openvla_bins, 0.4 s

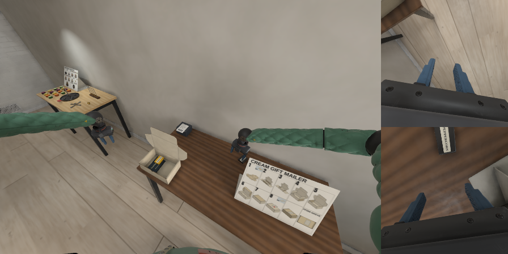R 343 206 935, -1 75 66, 66 50 -55, 82. L -573 104 895, 0 74 67, -94 23 -26, 39. Base. Head 0 41. Camera 906, 0 -75 -67

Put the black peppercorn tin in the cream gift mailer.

164 122 149 128 132 130 190 128 128 128 128 128 128 91 128 128 128 128 128
